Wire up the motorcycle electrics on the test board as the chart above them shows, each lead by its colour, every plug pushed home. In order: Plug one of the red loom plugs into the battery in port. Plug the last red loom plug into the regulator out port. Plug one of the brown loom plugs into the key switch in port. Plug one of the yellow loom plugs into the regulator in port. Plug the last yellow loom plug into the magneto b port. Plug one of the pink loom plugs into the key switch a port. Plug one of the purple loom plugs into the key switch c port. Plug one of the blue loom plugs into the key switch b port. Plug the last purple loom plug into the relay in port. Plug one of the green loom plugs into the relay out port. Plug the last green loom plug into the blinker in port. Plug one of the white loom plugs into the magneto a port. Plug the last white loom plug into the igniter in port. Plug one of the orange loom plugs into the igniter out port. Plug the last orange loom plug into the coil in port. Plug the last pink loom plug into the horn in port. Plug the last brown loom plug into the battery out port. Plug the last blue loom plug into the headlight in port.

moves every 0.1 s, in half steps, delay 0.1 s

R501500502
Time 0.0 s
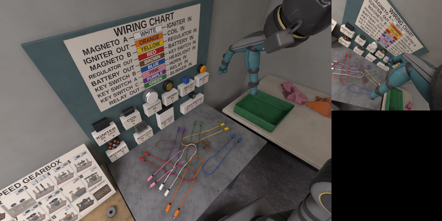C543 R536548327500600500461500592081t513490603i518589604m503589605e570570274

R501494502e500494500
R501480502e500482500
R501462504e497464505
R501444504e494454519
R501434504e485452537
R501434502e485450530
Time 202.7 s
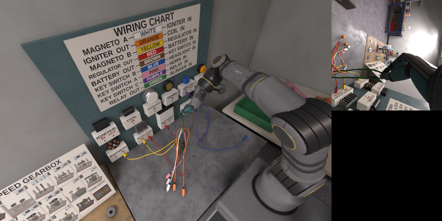C543 R509603360437574522468500405000t513534605i514542605m505538553e562559300

hold
hold
hold
hold
hold
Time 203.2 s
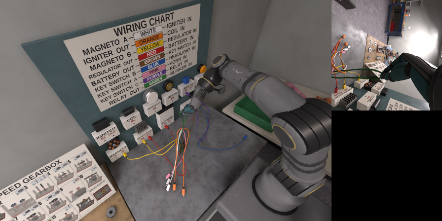C543 R509603360437574522468500405000t513534605i514542605m505538553e562559300

hold
R501498502509496501500
R499498503517490501500
R497498503530482501500
R496498501540476499500
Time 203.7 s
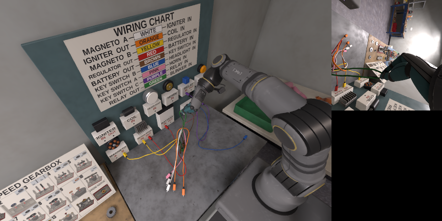C543 R508603360436573524470505405000t513534605i514542605m505538553e562559299

R497496503550472498500
R494496502559468495500
R494496502565468491500
R492496503567468486500
R492496503568468482500
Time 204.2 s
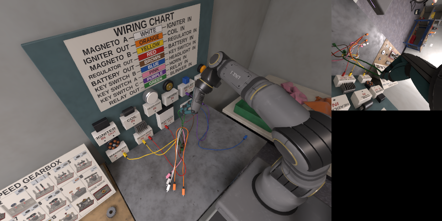C543 R507602361432564536490541409000t513535605i514542605m505538553e559561293

R495494504566468478500
R494494502565468472500
R495494504563470469500
R493496504562470465500
R492496503559470462500
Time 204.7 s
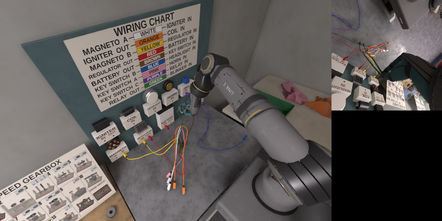C543 R506601362433557548519576438000t513535605i514542605m505538553e554567282

R493496504558470458500
R493494504557472456500
R495496504554472455500
R494496502554472455500
R495496504552470453500
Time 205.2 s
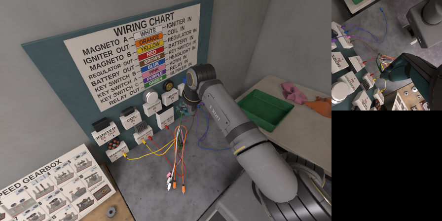C543 R504601362439555557552582477000t514534605i514542605m505538553e549576272

R495494504551470451500
R495494504551470450500
R495496504550470448500
R495496504548470448500
R496496506546470447500
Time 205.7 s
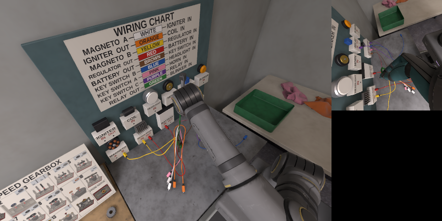C543 R503600363445554564578559518000t514534605i514542605m505538553e546586264

R497496505541472451500
R497496503536476455500e489564474
R499498503528480463500
R499498503522484472500
R499498504513490483500
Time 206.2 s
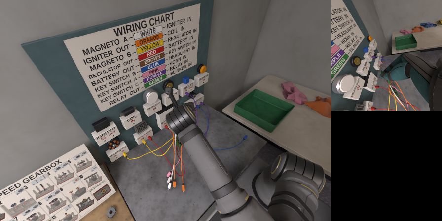C543 R502599363450553568587525544000t514534605i514542605m505538553e544598258

hold
hold
R501500502502500499500
hold
R503500501
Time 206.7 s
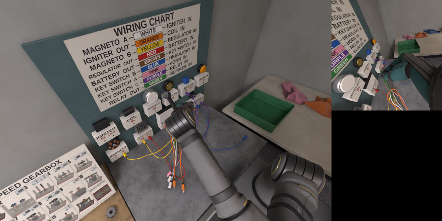C543 R502599364451553569586518547000t514534605i514542605m505538553e544601257

hold
hold
hold
hold
hold
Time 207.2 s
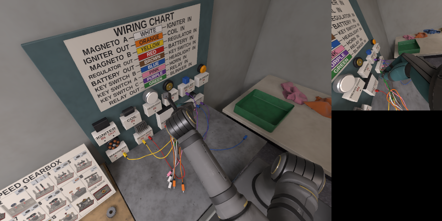C543 R503599363451553570586517547000t514534605i514542605m505538553e544601257

R484500489
R466500473
R455500466
R463498472
R508498510
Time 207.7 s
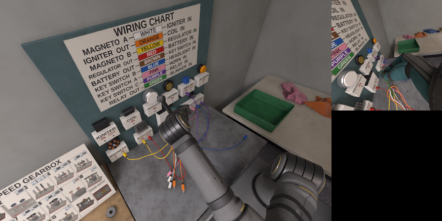C543 R497599360451553570586517547000t514534605i514542605m505538553e544602257

R556498547
R584500569
R580500562
R523500518
R463500470500500500500
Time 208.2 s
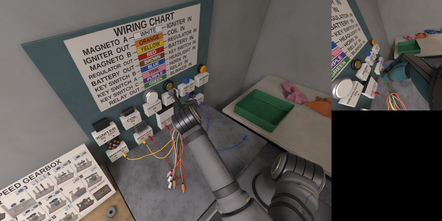C543 R507599367451553569586518547000t514534605i514542605m505538553e544600257

R424500441
R426500442
R480498485
R540498533
R578498565
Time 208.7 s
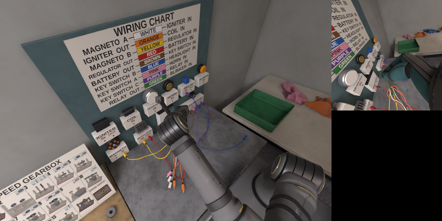C543 R498599360451553570586517547000t514534605i514542605m505538553e543602257

R578500563
R523500520
R463500470
R424500441
R426500440
